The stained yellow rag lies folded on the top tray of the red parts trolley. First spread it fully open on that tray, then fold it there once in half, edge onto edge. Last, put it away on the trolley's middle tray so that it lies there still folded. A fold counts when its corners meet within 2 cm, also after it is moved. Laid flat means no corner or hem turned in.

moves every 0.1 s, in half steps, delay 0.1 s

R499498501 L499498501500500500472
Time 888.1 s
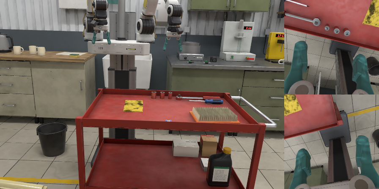C517 R446530582500600500400500502072e424441648 L543536574500600500400500501072e518445638

R501510496499490499500 L487510499
R508526485497476497500 L470532497497500500500
R512538478497466497500 L456548495494500500500
R513542474497462497500 L450552493493500499500
R512542475496462496500 L450552493494500500500
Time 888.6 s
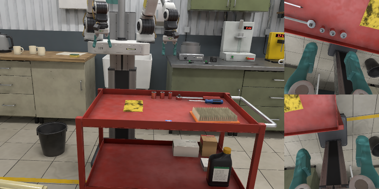C517 R448536579501600499401501485072e425442644 L538543573500600498400500501044e518445636

R512540475496462496500 L452550494494500500500
R513540477496462496500 L452550494494500500500
R513540477496462496500 L453552492494498500500
R512542475496462496500 L453552492494498500500
R513542474496462496500 L453552492493500499500
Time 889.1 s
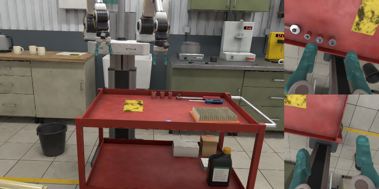C517 R451546572505600497412503454072e426447634 L526556571500600494400500500044e516449630

R513540474496462496500 L452552494493500499500
R513540477496460496500 L452552494494500500500
R513540477496460496500 L452550494494500500500
R512540475496462496500 L453550492494500500500
R513540474496462496500 L452552494494500500500
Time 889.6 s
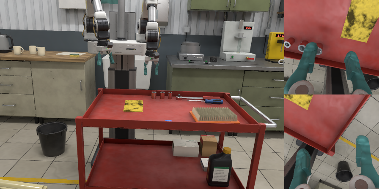C517 R455557565509600497432504427072e426454624 L514570568500599489400500500044e512454622

R513542477496462496500 L452552494494500500500
R513542477496462496500 L452552494493500502500
R512540475496462496500 L453550492493500502500
R512540475496462496500 L457550494494500500500
R513540477496462496500 L460548496496500499500
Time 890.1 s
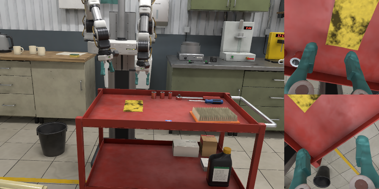C517 R458568559513599498460503408072e425464614 L503583566500599485400500500044e505462613

R513540477496462496500 L463548496
R514540475496462496500 L466548496497500500500
R514542475496462496500 L471546496
R514542475496462496500 L474546496
R509530484496472499500 L480534498
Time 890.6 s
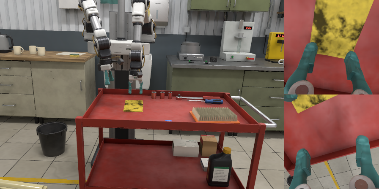C517 R462579552517599500492501400072e424476606 L494596565500599483400500500044e497472607

R504514493 L489516501
hold
hold
R500498503500500500500
hold
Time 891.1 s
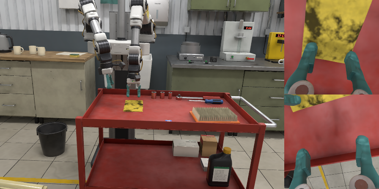C517 R463582550517599500502500400072e424481604 L492599564500599483400500500044e495476606

hold
hold
hold
R499496504 L500496503
R499494504 L499496504
hold
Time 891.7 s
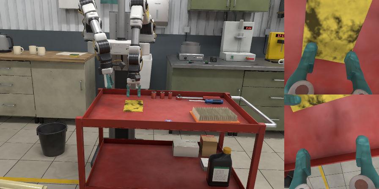C517 R463582550517599500502500400072e424481604 L492599564500599483400500500044e495476606

R500498503 L500498503
hold
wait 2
L501502501499498501500
L504506501
L504510501
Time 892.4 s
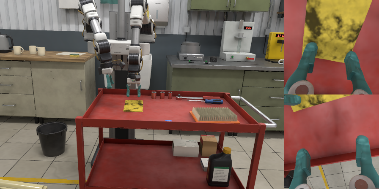C517 R463582550517599500502500400072e424481604 L492599564500598483400500500044e495476606

L503510503
L501510501
L500510503
L500510503
L499510501
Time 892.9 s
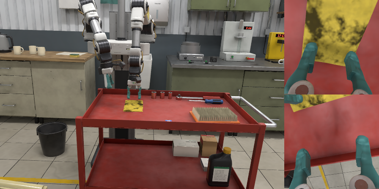C517 R463582550517599500502500400072e424481604 L493602564500598482400500499044e496479604

L500510500
L499512501
L500512503
L500510503
L500510503
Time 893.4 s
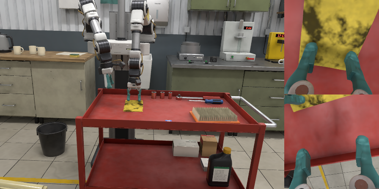C517 R463582550517599500502500400072e424481604 L493605564500598482400500499044e496481603

L500510503
L500498503
hold
hold
hold
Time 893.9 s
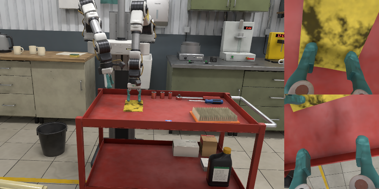C517 R463582550517599500502500400072e424481604 L493606565500598482400500499044e496482603

hold
hold
hold
L500500500
hold
hold
L500500503
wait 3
L500500500500502500500
L503500497500514500500
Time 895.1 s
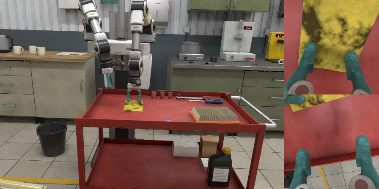C517 R463582550517599500502500400072e424481604 L493606564500598482400500499044e496482603

L504500493501528499500
L507500490500536500500
L507498490500538500500
L508498488500540500500
L508498488500540500500
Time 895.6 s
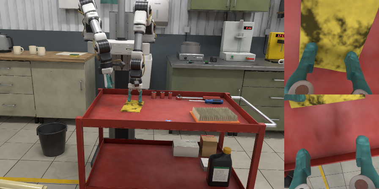C517 R463582550517599500502500400072e424481604 L494606563497599483402500521044e501483602

L507498490500538500500
L507498490499538501500
L505498491499538501500
L507498490500538500500
L505500488500538500500
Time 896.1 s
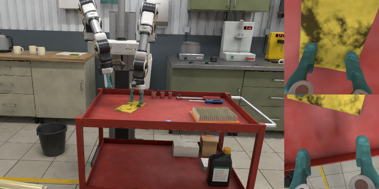C517 R463582550517599500502500400072e424481604 L496606560491598485415500552044e511484601

L505500488500538500500
L507498490500538500500
L507498490500538500500
L507500490499538501500
L505500488497538503500
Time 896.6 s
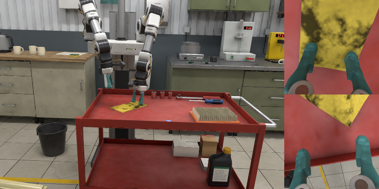C517 R463582550517599500502500400072e424481604 L498606556487599489436500577044e519488601

L507500490496538504500
L507500490496538507500
L507498490496538510500
L507500490496538510500
L507500490496538510500
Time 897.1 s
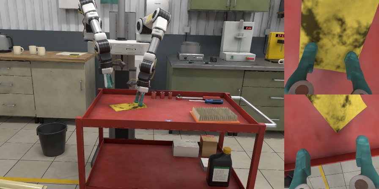C517 R463582550517599500502500400072e424481604 L499606553479598492465500594044e529494603

L505500488498538511500
L505500488498538511500
L505500491499536510500
L503500494499524507500
hold
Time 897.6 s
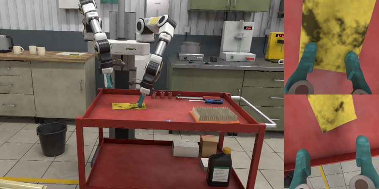C517 R463582550517599500502500400072e424481604 L501606550469595499497500600044e537503605

hold
L497502503
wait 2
R521532498500498492472
R541566494501498484500
R548586492500498482500
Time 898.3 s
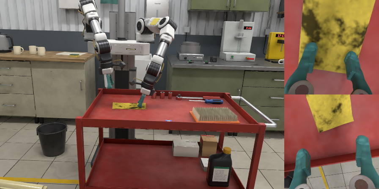C517 R464583550519598500502500400072e424483603 L501606550467595500501500600044e538504605

R544582494499498483500
R532574497
R523562499
R511538499
R503516500499500499500
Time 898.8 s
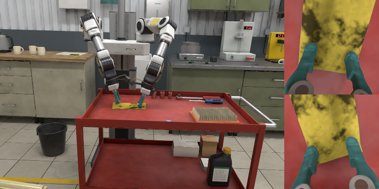C517 R474603548529596501504500400044e427503600 L501606550468595500501500600044e538504605

hold
hold
hold
R499500501
R500504503 L497500503
R501508501
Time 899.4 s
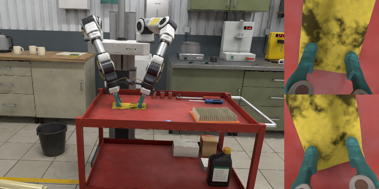C517 R474605548529596501504500400044e428505600 L501606550467595500501500600044e538504605

R501508501 L497502503
R500506503 L497504503
hold
hold
hold
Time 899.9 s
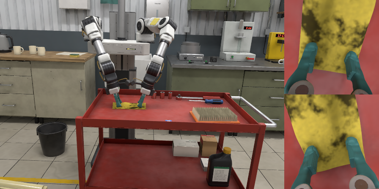C517 R474606548529596501504500400044e428506600 L501606550467595500501501600044e538504605

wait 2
L496506502
L496506502503500500500
L497504503
R499504507501500499490 L496504507500500500490
R498504517501500499490 L497504516500500500490
R498504526500500500490 L497504524501498499490
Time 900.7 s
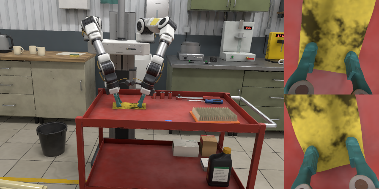C517 R474606548530596501503500400044e428506600 L501606550467595500502500600044e537504605

R499504528 L497502527
R498504523501500501490 L495502523500500500490
R498504514503500500490 L498502514501500501490
R499504507500500500490 L499502507503500500490
R499504504500500500490
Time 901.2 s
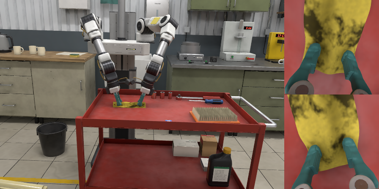C517 R474606552529596501503500400034e427503600 L501606554467594500502500600032e539502606

R499504504500500500490 L497502503501498499490
R499504504500500500490 L497502503500498500490
R499504504500500500490 L497502503500500500492
R497504503500500500490 L497502503500500500492
R499504501500500500491
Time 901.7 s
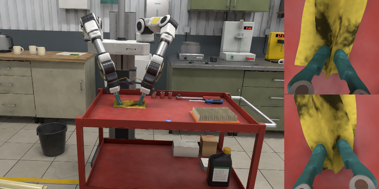C517 R474606553529596500504499400016e427502600 L501606554467594501502500600006e539502606

R497504503500500500492 L500500503501498499495
R497504503500500500492
R497504503501500501494
R497502503
R497502503500500500500
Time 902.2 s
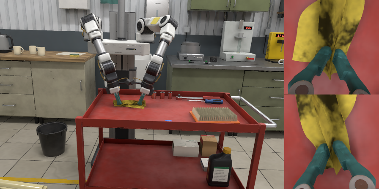C517 R474606552529596501504500400005e427503600 L501606554468595501501499600003e539502606

hold
hold
R497502503500500500490
hold
R497502503500500500510
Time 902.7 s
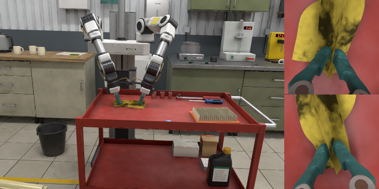C517 R475606553529596501504500400004e427503600 L501606554468595501501499600003e539502606

R499500499500500500505
R497500494500500500514
R498502493
R497502492500500500523
R498502493
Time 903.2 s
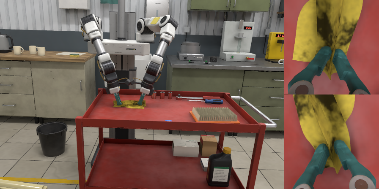C517 R475606551530596501504500400008e427503600 L501606554468595501501499600003e539502606

R498500493500500500527
R498502493
R498504493500500500510
R497502492
R498502493
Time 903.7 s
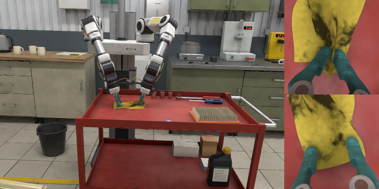C517 R475606549530596501504500400045e428505600 L501606554468595501501499600003e539502606

R497502494
hold
hold
hold
R497496503 L499490501
R497492503 L499480501
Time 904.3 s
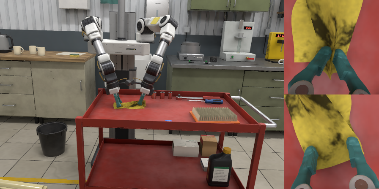C517 R475606548530595501504500400046e428506600 L501606554468595501501499600003e539502606

R499492504 L499472501
R497494506 L497470503
L497478503
hold
hold
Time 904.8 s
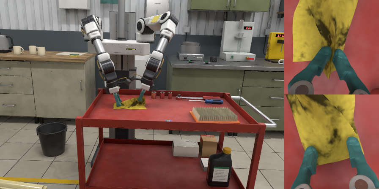C517 R474605548529596501504500400046e428505600 L501601554468595501501499600003e539497607

R500498503
hold
R502498504
R506502505
R506506505
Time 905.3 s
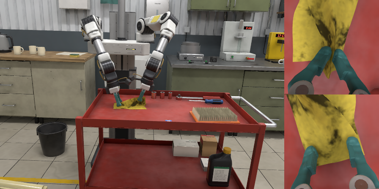C517 R475605548529596501504500400046e428505600 L501601554468595501501499600003e539497607

R504506504
R500504503
R500502503
hold
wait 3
R499502507497500500490
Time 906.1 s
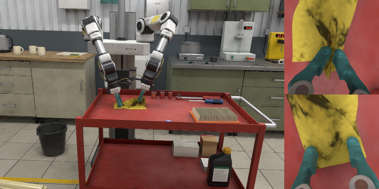C517 R476606549529596501504500400046e429506600 L501601554468595501501499600003e539497607

R498502517497500500490
R497500524500500500490
R497502527500500500490
R498502523500500500490
R498502514500500500490
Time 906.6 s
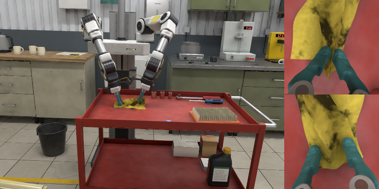C517 R476606552529596500503499400030e428503600 L501601554468595501501499600003e539497607

R499500507500500500490
R499500504500500500490
R499500501500500500491
R499500501500500500493
hold
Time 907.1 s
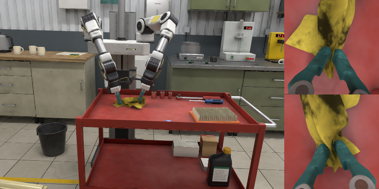C517 R476606553529596500503499400006e428501600 L501601554468595501501499600003e539497607

R499500504500500500495
hold
hold
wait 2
R499490504
R499482504
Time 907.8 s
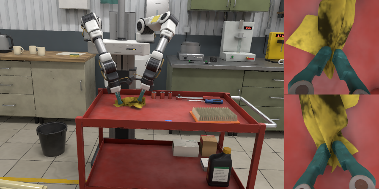C517 R476606553529596499503498400003e428501600 L501601554468595501501499600003e539497607

R499474504
R499474507
R497482506
R499492504
hold
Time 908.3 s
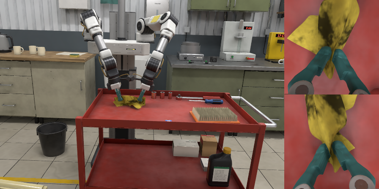C517 R476601554529596499503498400003e427497600 L501601554468595501501499600003e539497607

hold
hold
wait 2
R497470519500502508500 L502470518
R495444536502506515500 L503442535497502500500
R494428554502508521500 L503426554
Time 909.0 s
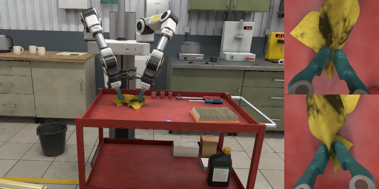C517 R475598556526596499502499400003e428494601 L501598556468595501501500600003e540496607

R495430565502506518500 L502430564
R498434577502502513500 L501436574
R497442587 L500442584
R498446592 L499446591
R496446596 L498448595
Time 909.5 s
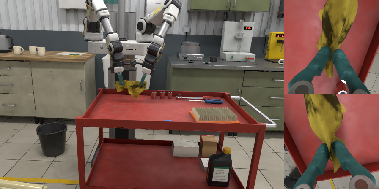C517 R475582573516599499499499400003e433472610 L502582573468595499501501600003e544476617

R498446598 L499448596
R499450591 L499450591
R497468560 L499468561
R497486527 L499486528
hold
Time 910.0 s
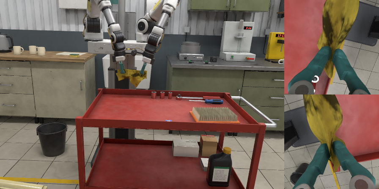C517 R475572592516599499499499400003e433457622 L502572592468595500502501600003e545460631

hold
hold
hold
hold
R496498504 L497496503
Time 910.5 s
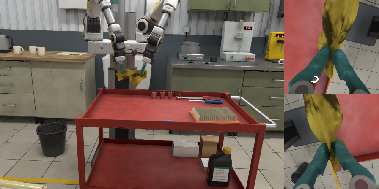C517 R475572592516599500499500400003e433457622 L502572592467595500502500600003e545460632

L497498503
L497498503
hold
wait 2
R501504460 L498504460
R503510416 L500510419
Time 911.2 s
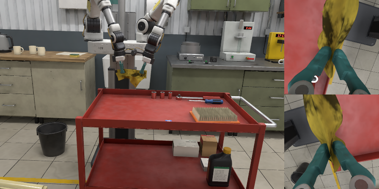C517 R475572592516599500499500400003e432456622 L502572592468595500502500600003e545460632

R503514389500502497500 L499514394
R504516385 L502514391
R504518391498500496500 L500516395
R505520396498500496500 L501518398
R503526398497500494500 L502524402
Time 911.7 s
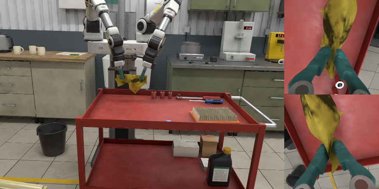C517 R476576568517599501499501400003e431469611 L502575568467594501502499600003e544472620

R502536405497500494500 L502532408
R501552439498500493500 L501546433
R498566482498500490500 L497558465
R495570520498500490500 L495562506
R492566544498500490500 L492560539
